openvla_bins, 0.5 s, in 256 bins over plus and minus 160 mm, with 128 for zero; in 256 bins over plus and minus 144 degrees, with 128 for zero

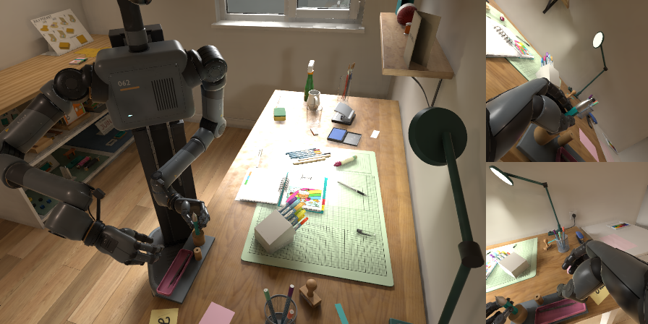R -240 223 856, 56 27 78, 67 40 -63, 30, tips 16 23 123, 26 70 125, 6 70 124, -13 40 67. L -153 201 1043, 20 58 -79, -98 16 -13, 7, tips 17 -35 123, 25 -58 124, 6 -58 125, -13 -40 62. Base. Camera 863, -5 -80 -59

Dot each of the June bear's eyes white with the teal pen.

128 128 128 128 128 128 81 128 128 128 128 128 128 128 128 128 128 128 128 127 95 103 128 128 128 0 128 128 128 128 128 128 128 128 128 128 127 125 128 128 128
